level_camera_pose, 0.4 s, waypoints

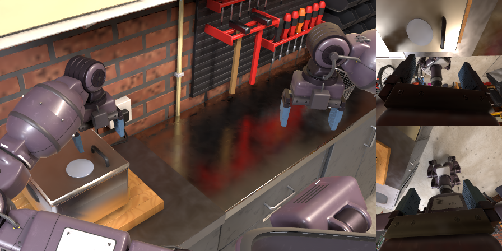R 280 532 738, 0 100 0, 100 0 -6, 94. L -187 653 803, 9 100 -1, 84 -7 53, 94. Camera 1848, 3 60 80, 100 -4 0
R570633434500600500600500494094 L453663451509600499584493553094

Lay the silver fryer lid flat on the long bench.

R570633435500600500600500493094 L450665460500600500575500566094
